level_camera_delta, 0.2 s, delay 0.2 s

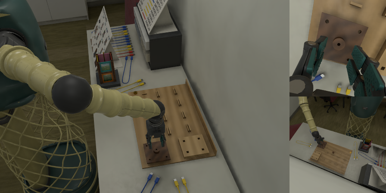R 2 1142 856, 0 100 1, 99 0 17, 50. Base. Camera 2068, -3 70 72, 100 5 0

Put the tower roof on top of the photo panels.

R505548501499500500500
